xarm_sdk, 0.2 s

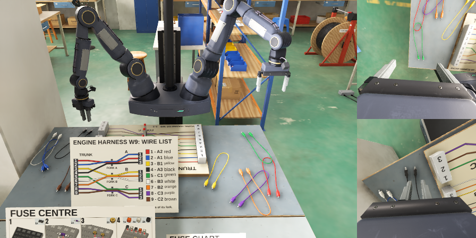R 195 -456 101, 0 0 -100, 37 93 0, 23. L 329 477 335, 0 0 -100, 0 -100 0, 110. Base. Camera 1473 27 878, -85 1 -52, 2 100 0
right.set_servo_cartesian([194.6, -456.1, 101.3, 179.9, 0.0, 158.5])
right.set_gripper_position(180)
left.set_servo_cartesian([329.2, 476.5, 335.4, 180.0, 0.1, 0.0])
left.set_gripper_position(850)
base.move(0.0, 0.0, 0.0)

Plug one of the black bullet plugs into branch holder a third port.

right.set_servo_cartesian([191.2, -459.1, 97.4, 179.9, -0.2, 156.4])
left.set_servo_cartesian([329.2, 476.9, 335.2, 180.0, 0.1, 0.0])
base.move(0.2, 0.1, 0.0)
